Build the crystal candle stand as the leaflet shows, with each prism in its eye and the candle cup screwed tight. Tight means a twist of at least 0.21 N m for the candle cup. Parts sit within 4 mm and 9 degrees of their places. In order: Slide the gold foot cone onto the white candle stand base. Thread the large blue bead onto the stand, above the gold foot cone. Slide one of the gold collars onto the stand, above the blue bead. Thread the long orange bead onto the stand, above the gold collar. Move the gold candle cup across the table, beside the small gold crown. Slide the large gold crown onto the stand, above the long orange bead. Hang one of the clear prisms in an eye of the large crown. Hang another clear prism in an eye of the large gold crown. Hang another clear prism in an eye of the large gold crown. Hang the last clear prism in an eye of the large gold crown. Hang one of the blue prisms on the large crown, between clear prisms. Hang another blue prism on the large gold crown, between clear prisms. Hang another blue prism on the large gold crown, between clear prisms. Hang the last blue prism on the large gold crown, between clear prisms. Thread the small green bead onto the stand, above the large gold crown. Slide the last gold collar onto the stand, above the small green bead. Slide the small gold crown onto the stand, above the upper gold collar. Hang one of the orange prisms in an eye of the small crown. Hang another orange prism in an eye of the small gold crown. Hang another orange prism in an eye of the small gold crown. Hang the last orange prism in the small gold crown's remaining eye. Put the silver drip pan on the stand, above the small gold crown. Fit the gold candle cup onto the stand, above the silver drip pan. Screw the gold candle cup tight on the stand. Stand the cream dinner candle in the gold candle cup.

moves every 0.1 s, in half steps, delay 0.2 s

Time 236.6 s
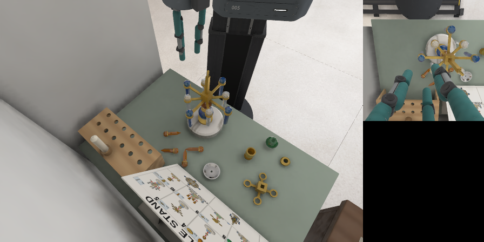C559 R500593363499600500600501502040e547489385

R583496456
R586500454
R586502454
R585502452
R584500450
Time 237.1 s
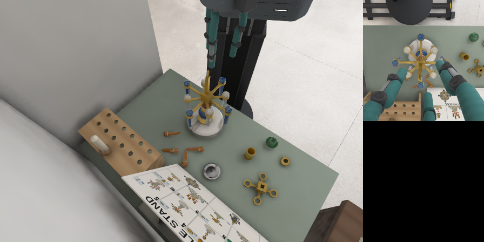C559 R523591351499600500600501502069e560488386

R583504451
R580510455
R578524459
R572538460e523518475
R562554463
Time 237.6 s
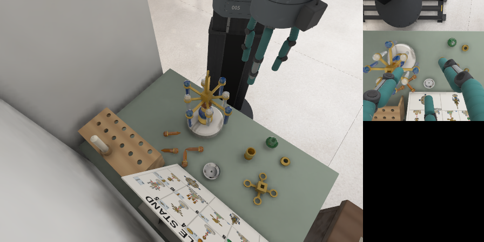C559 R545594339499600501600501502072e568489383

R553564471
R541572476
R536576479
R534578482
R534580482
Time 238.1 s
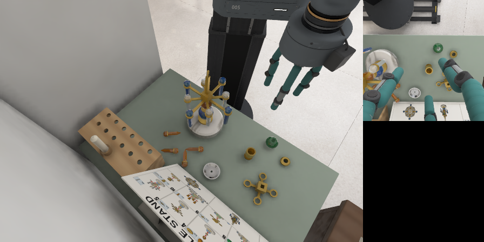C559 R558612331500600501600500502072e571497371

R533580481
R533580481
R528576484
R521572488
R513566490
